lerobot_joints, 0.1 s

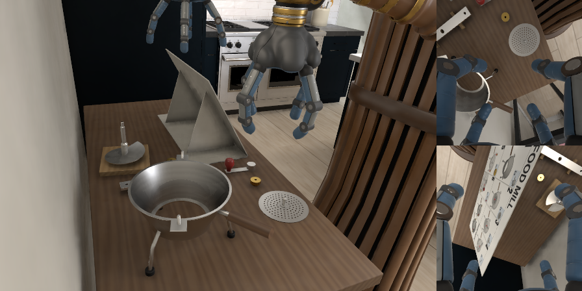R joints -58 -9 72 118 10 -115 16, 469 -385 340, 0 0 -100, 91 -42 0, 195, tips 0 -110 179, 109 0 179, 0 109 179, -109 0 179. L joints -15 -5 -9 110 -1 -105 34, 459 67 264, 0 0 -100, -98 -18 0, 110, tips 0 65 179, 64 0 179, 0 -64 179, -64 0 179. Torso joints 802. Camera 841 540 508, -42 -78 -47, -89 45 6
{"right_j1.pos": -58.4, "right_j2.pos": -9.4, "right_j3.pos": 72.2, "right_j4.pos": 118.3, "right_j5.pos": 9.9, "right_j6.pos": -115.2, "right_j7.pos": 15.6, "right_grip.pos": 100, "right_thumb_x.pos": 0.0, "right_thumb_y.pos": -109.6, "right_thumb_z.pos": 178.9, "right_index_x.pos": 109.4, "right_index_y.pos": 0.0, "right_index_z.pos": 179.0, "right_middle_x.pos": 0.0, "right_middle_y.pos": 109.4, "right_middle_z.pos": 179.0, "right_ring_x.pos": -109.4, "right_ring_y.pos": 0.0, "right_ring_z.pos": 179.0, "left_j1.pos": -14.7, "left_j2.pos": -4.8, "left_j3.pos": -9.2, "left_j4.pos": 109.8, "left_j5.pos": -0.7, "left_j6.pos": -104.9, "left_j7.pos": 34.1, "left_grip.pos": 56, "left_thumb_x.pos": 0.0, "left_thumb_y.pos": 64.9, "left_thumb_z.pos": 179.2, "left_index_x.pos": 64.5, "left_index_y.pos": 0.0, "left_index_z.pos": 179.0, "left_middle_x.pos": 0.0, "left_middle_y.pos": -64.4, "left_middle_z.pos": 179.0, "left_ring_x.pos": -64.4, "left_ring_y.pos": 0.0, "left_ring_z.pos": 179.0, "t1.pos": 801.7}

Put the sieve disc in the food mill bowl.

{"right_j1.pos": -58.4, "right_j2.pos": -9.4, "right_j3.pos": 72.2, "right_j4.pos": 118.3, "right_j5.pos": 9.9, "right_j6.pos": -115.2, "right_j7.pos": 15.7, "right_grip.pos": 100, "right_thumb_x.pos": 0.0, "right_thumb_y.pos": -109.6, "right_thumb_z.pos": 178.9, "right_index_x.pos": 109.4, "right_index_y.pos": 0.0, "right_index_z.pos": 179.0, "right_middle_x.pos": 0.0, "right_middle_y.pos": 109.4, "right_middle_z.pos": 179.0, "right_ring_x.pos": -109.4, "right_ring_y.pos": 0.0, "right_ring_z.pos": 179.0, "left_j1.pos": -15.4, "left_j2.pos": -6.5, "left_j3.pos": -9.6, "left_j4.pos": 110.3, "left_j5.pos": -1.1, "left_j6.pos": -103.8, "left_j7.pos": 29.8, "left_grip.pos": 56, "left_thumb_x.pos": 0.0, "left_thumb_y.pos": 64.7, "left_thumb_z.pos": 179.2, "left_index_x.pos": 64.8, "left_index_y.pos": 0.0, "left_index_z.pos": 179.1, "left_middle_x.pos": 0.0, "left_middle_y.pos": -64.8, "left_middle_z.pos": 179.1, "left_ring_x.pos": -64.8, "left_ring_y.pos": 0.0, "left_ring_z.pos": 179.1, "t1.pos": 801.7}
